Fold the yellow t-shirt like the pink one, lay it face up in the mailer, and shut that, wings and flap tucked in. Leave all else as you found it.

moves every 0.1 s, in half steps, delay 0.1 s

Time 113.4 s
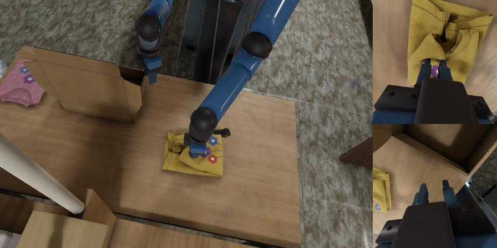C560 R486690406500600500453500588033e495653482 L528714342500600500503500600019e572643407

L478502501498500501505
L477502499
L477502499500500500503
L480502500
L480502500500500500503
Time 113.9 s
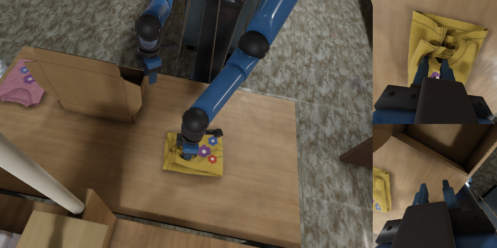C560 R486690406500600500453500588033e495653482 L523715342500600500503500600027e569641405

L481502501
L485502503500500500510
L490502503
L491502504500500500509
L490502507
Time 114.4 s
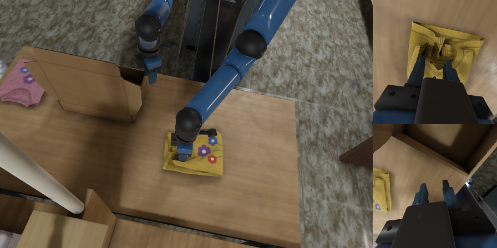C560 R486690406500600500453500588033e495653482 L518716342500600500503500600049e566639404

L493504507500500500509
L493504507
L493502507500500500509
L495502506
L496502508500500500510
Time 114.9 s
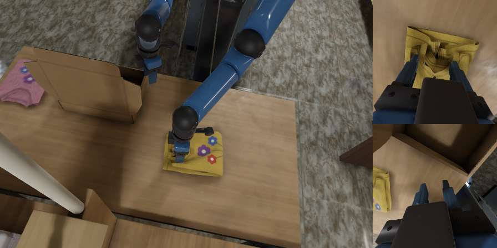C560 R486690406500600500453500588033e495653482 L516717344501600500503500600067e565639404

L496502508
L495500506500500500509
L496500505
L497500502
L497500502
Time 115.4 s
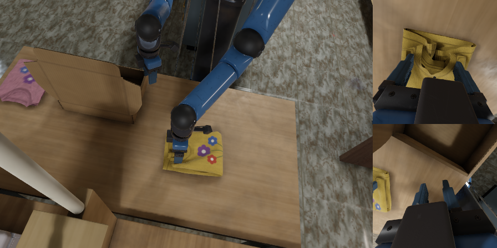C560 R486690406500600500453500588033e495653482 L515717346501600500503500600086e565639405

hold
L498500501
hold
L502496499
L504490499
L507482500
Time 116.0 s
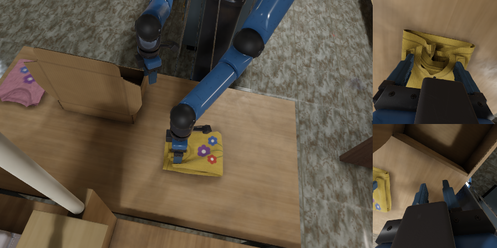C560 R486690406500600500453500588033e495653482 L515716346501600500503500600086e565639406

L511476502
L514470502
L518464502
L521458502
L521458502
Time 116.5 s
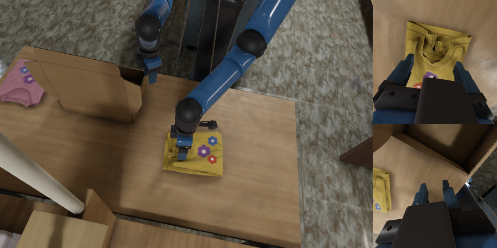C560 R486690406500600500453500588033e495653482 L519707346500600500503500600086e569642409

L514474502
hold
L500500500500500500500
hold
R503500500500498500500 L501500502500498500497
R510500497500494500500 L510500500500494500497
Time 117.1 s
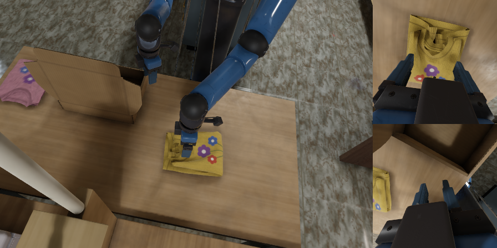C560 R486690406500600500453500588033e495653482 L521704346500600500503500600086e570643410

R518500494500492500500 L520500500500488500500
R523500491500490500500 L524500500501484502500
R525500490500488500500 L524500500501484502500
R526500489500486500500 L527500500501482502496
R527502486500486500500 L527500500500480500492
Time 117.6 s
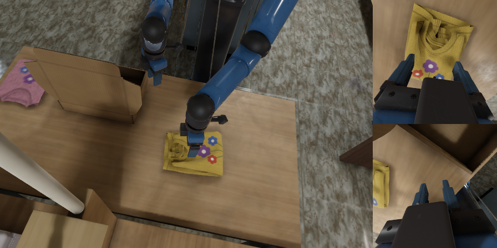C560 R491690404500600500446500584033e494653481 L526704346499600500492500600083e573644411

R530502483500484500500 L530500501500478500500
R532504482500482500497 L533500501501476502496
R532504479499482498500 L536500502501474502500
R533504477499480498500 L538498498501472502495
R532506472500478500500 L537500500501470502500
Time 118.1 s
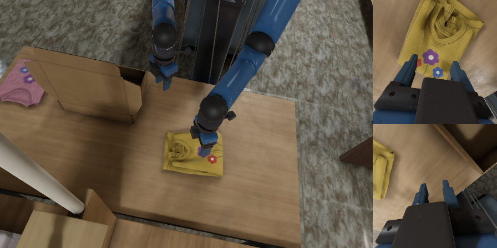C560 R500691398500600500432500573030e494653475 L536704346498600501467499595066e579647415

R532508469500476500500 L537500500501468502495
R529510469502474499500 L536500499501466502500
R528510467502474499500 L534500500501466502494
R526510467499474498500 L532500499501464502500
R522510465499474498500 L529500499501462502497
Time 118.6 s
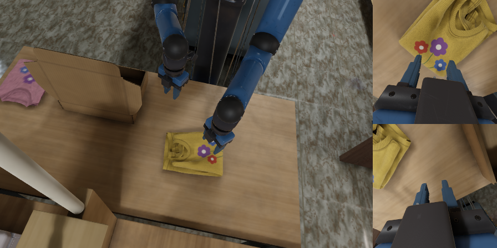C560 R507694391500600501418499557030e496653467 L545704346496600501442497581055e583649417

R518512463499476498500 L524500500501464502500
R515514460499478498500 L523504501502466503497
R512516455499478498500 L522506499502466503500
R508516450498480497500 L519508499502468503500
R503516446499482496500 L517510500502468503500
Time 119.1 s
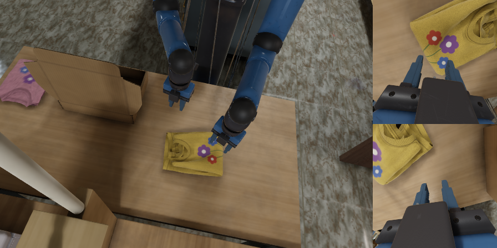C560 R512698380501600500407501536030e498651457 L552705346493600501418494557049e587650420

R500518446499482498500 L516510501504470502495
R499518447499484498500 L512510499504472502500
R497518448498484497500 L512512499502474503500
R496516449498486497500 L510512500502476503500
R496516454499486498500 L507512503501478502497
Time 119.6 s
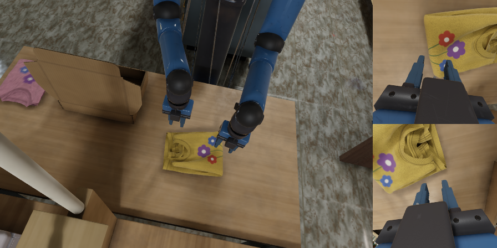C560 R512703365504600500402504520030e499647444 L556708346490599501405490531044e588650421

R494516457499488498500 L506510501501480502500
R493514459499490498500 L504510499501482502500
R492512461499490498500 L504508499501484502500
R493512466499490498500 L503508500501484502497
R492512469499492498500 L500508500501486502500
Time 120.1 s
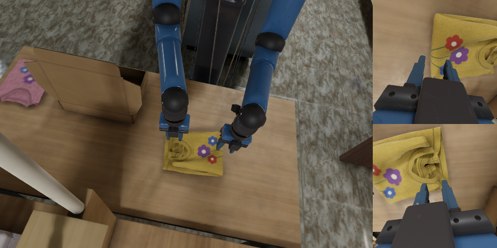C560 R511708352506600500400506507030e499640430 L558711346488599501401488511038e589651422

R492510471498492501500 L500506500501488502500
R494504482 L500502500501492502500
hold
hold
hold
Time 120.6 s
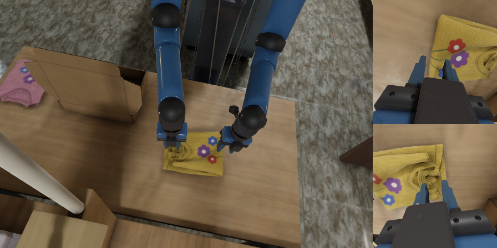C560 R509710347506600500400506503030e499637425 L558712346487599501401487503038e590651422

hold
R500504500 L500504500
R502510499500500497500 L500508500
R502514499 L500510500
R500514500 L498510501
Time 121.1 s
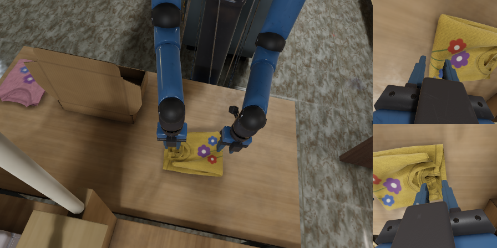C560 R509711347507600500400507503030e499637424 L558714346487599501401487503038e590651422

R501516502 L498512501
R503520500 L498516501
R502522499 L498518501
R502524499 L498518501
R501524502 L498518501499500498500
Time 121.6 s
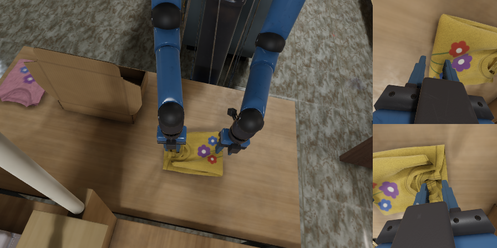C560 R510716346507600500400507503030e499636423 L557717346487599501401487503038e589651421

R503520500499500498500 L498516501
R502518499 L498514501
R500516500 L500512500
R500512500 L500510500
R500510500 L500508500
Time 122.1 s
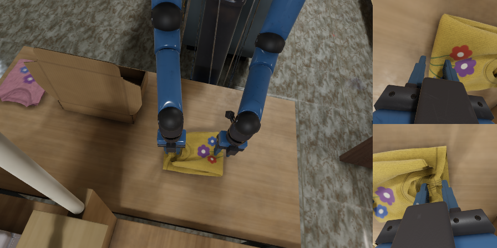C560 R510722346507600500400507503030e499634420 L557722346487599500401487503038e589650421

L500504500
hold
R500500500
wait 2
R500502500 L500502500
L500504500
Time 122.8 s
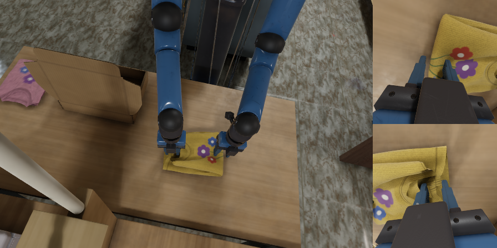C560 R510724346507600500400507503030e499633419 L557723346487599500401487503038e589650421

R500502500 L498506501
L498506501
R500504500
hold
L500504500
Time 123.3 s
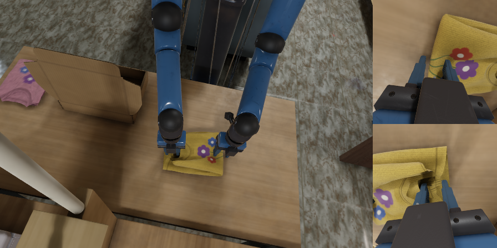C560 R510724346507600500400507503030e499632419 L557724346487599500401487503038e589650421

hold
L500504500
hold
hold
R500504500
L500506500
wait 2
R500504500502500499500
R501504502501500494500
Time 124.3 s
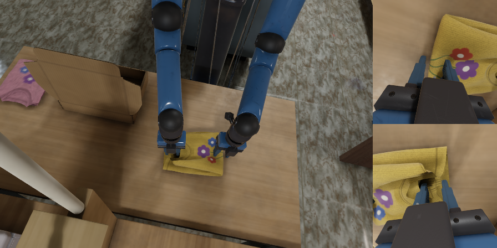C560 R510724346508600500400508503030e499632418 L557724346487599500401487503038e589650420

R501504502500500490500
R498504501500500490500
R498504501500500490500
L500504500
R501506502500500497497 L500504500500500500497
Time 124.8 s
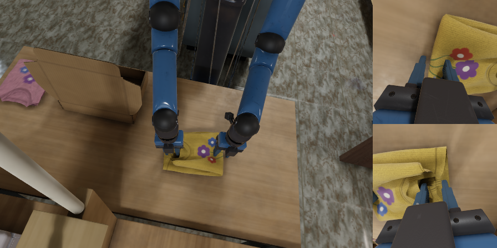C560 R510724346515599499401515503030e497633419 L557724346487599500401487503038e589650420

L497506500
R504506502500500497494 L496504501502500499494
L496504501
R504504502500500497497 L497506500499500498496
R506504501 L496504501
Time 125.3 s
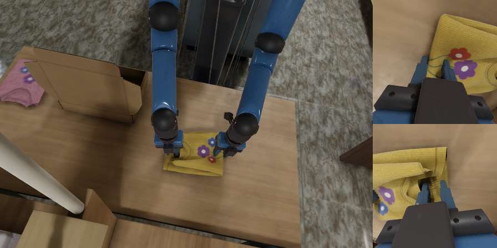C560 R511724346516599499401516503021e497633420 L556724346487599500401487503028e589650420

R506504501503500498497 L497506500502500499497
R506504501502500496500 L497506500
R506504501500500497497 L496506501500500500496
L496506501
R506504501500500497500 L496506501499500498496
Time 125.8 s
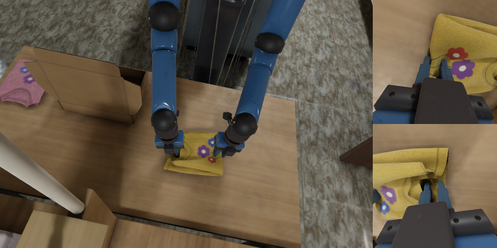C560 R512724346518598499402518503016e497632419 L555724346487599500401487503022e588650420

R506504501
R506504501500500497497 L497508500502500499497
R506506501 L496508501
R506506501502500499495 L496506501500500500493
R506504501500500497500 L496508501
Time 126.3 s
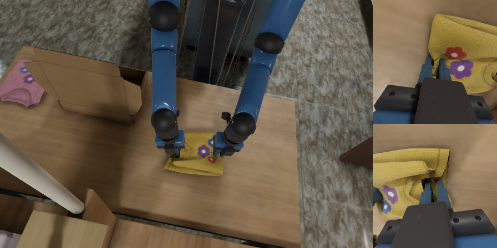C560 R513724346519598499402519503007e497632418 L554724346487599500401487503010e588650420

R504504502500500497497 L496508501500500500496
hold
R501506502 L497506500502500499497
hold
R501506502502500499497 L498508501
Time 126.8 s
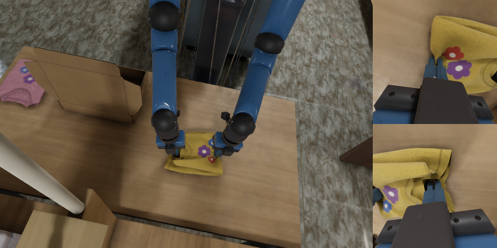C560 R513724346520598499402520503003e497632418 L553724346487599500401487503005e588650419

hold
hold
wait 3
R501504502 L498504501
R501500502 L498500501500502500500
R501496502 L497496500
